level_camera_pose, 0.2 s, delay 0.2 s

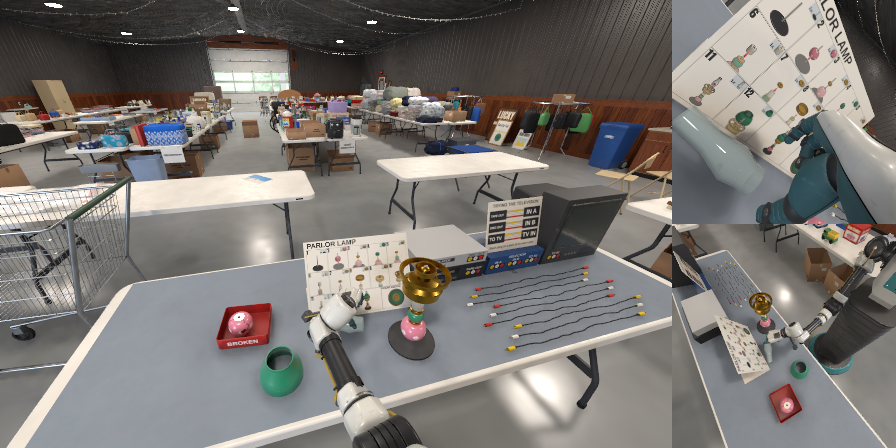R 54 664 617, 33 92 22, -2 -22 97, 54, tips 15 -1 125, 15 93 126, 6 43 74, -10 40 66, -22 39 60. Base. Camera 1530, 0 47 88, 100 0 0
R514666404533592522498478597054t500500500i500500500m500500500r500500500l500500500 B500500500

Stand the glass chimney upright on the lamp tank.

R512666404534592522498478597054l500500499 B554566453
